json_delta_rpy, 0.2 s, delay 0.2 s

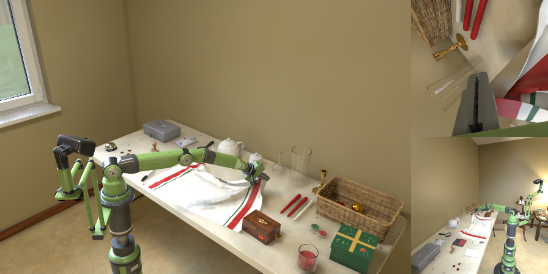R 759 199 129, 79 20 -58, -59 4 -80, 2. Camera 364 -1301 1153, 3 89 -45, 100 -4 0

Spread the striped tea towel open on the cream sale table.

{"arm": {"position": {"x": -2.7, "y": -5.0, "z": -12.6}, "rotation": {"roll": 0.0, "pitch": 1.2, "yaw": -0.3}, "grip": 0.03}}
